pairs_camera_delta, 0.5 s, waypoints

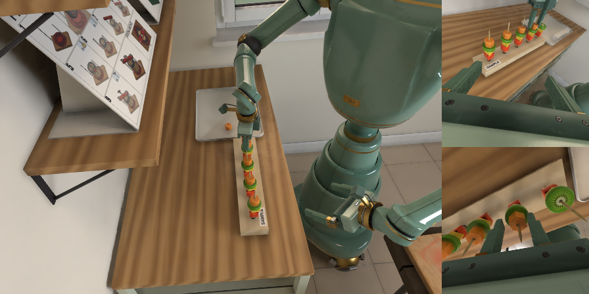R 93 -16 1151, 6 69 72, 19 -71 67, 41. L 279 144 875, -58 -13 81, 73 -52 44, 110. Camera 1719, -6 -69 -72

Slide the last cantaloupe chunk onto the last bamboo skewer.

R: position x=-7 y=-11 z=-10 rotation rx=+0.0 ry=-0.1 rz=+0.0 | L: position x=+0 y=+0 z=+0
